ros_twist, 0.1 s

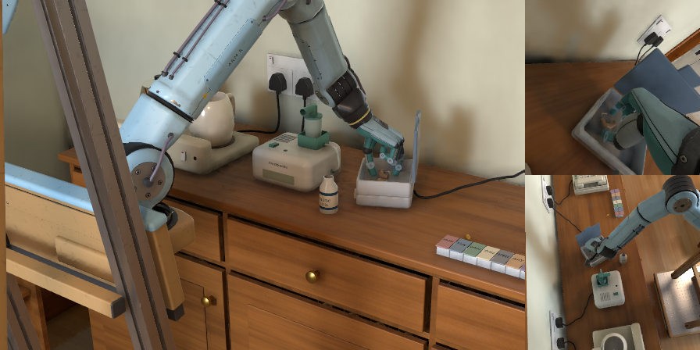R 847 -221 901, 0 0 -100, 55 -83 0, 20, tips 15 23 124, 15 71 126, 7 45 63, -10 43 56, -22 42 51. Camera -697 -1053 1641, 73 56 -39, 60 -80 -3

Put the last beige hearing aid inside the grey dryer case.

twist: {linear: {x: -0.002, y: 0.000, z: 0.008}, angular: {x: 0.00, y: 0.00, z: 0.00}}
gripper: {position: 0.021}
thumb: {thumb_x: 0.000, thumb_y: 0.000, thumb_z: 0.000}
index: {index_x: 0.000, index_y: 0.000, index_z: 0.000}
middle: {middle_x: 0.000, middle_y: -0.006, middle_z: 0.027}
ring: {ring_x: 0.000, ring_y: -0.006, ring_z: 0.026}
little: {little_x: 0.000, little_y: -0.001, little_z: 0.016}
